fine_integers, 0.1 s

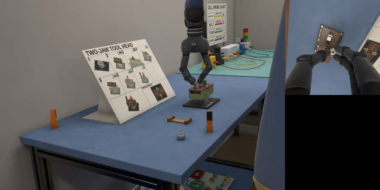R 801 -265 964, 0 0 -100, 75 66 0, 8, tips 0 -17 176, 15 14 177, -15 13 177. Camera -172 577 1233, 83 -50 -25, -53 -85 -7
80108,-26496,96358,12857,28612,3,819,0,-1708,17576,1517,1420,17706,-1517,1303,17712

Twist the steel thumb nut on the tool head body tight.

80009,-26326,96112,15932,27086,-36,0,0,-1312,17415,1517,1352,17733,-1517,1130,17664
